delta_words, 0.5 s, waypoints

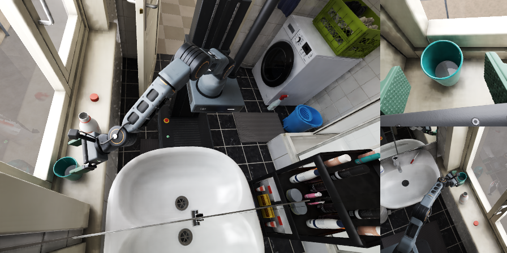R -253 662 203, -82 50 -27, -32 0 95, 94. Camera 811, 19 86 48, 98 -22 0

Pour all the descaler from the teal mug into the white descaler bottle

R left 21 down 70 near 15
